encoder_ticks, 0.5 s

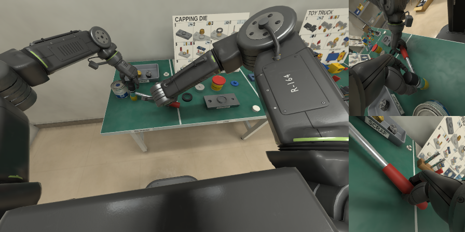R joints 107 10 -127 106 62 -71 126, 505 -28 14, -1 0 -100, 93 -36 0, 0, tips 13 34 103, 19 47 104, 6 46 103, -9 36 47, -18 35 43. L joints 97 30 -104 65 129 -77 -81, 575 138 99, 5 12 -99, 32 94 13, 28, tips 13 -11 105, 13 -67 106, 5 -36 61, -8 -33 53, -18 -33 48. Torso joints 583. Base. Camera 125 -9 490, 54 -7 -84, -13 -99 0
3261,2158,599,3250,2752,1240,3487,0,13,34,103,19,47,104,6,46,103,-9,36,47,-18,35,43,3149,2388,865,2784,3515,1177,1130,28,13,-11,105,13,-67,106,5,-36,61,-8,-33,53,-18,-33,48,583,0,0,2048

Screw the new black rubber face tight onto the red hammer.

3262,2160,599,3252,2751,1240,3489,0,14,45,99,18,41,102,5,42,101,-9,36,46,-18,35,43,3251,2503,744,3052,3343,1520,1687,28,12,-11,105,12,-67,106,5,-37,62,-8,-33,55,-17,-33,50,583,0,0,2048
